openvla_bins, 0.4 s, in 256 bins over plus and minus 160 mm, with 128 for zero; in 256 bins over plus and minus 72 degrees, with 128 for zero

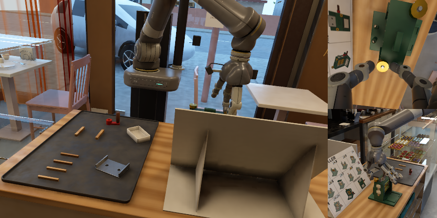R 221 7 799, -9 92 39, 3 -39 92, 33, tips 0 -29 176, 30 125 157, 0 27 178, -30 125 157. Base. Camera 464, 9 -92 -39

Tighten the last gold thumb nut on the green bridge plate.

128 128 128 128 130 129 28 128 134 127 128 126 129 128 119 125 128 126 129 128 128 128
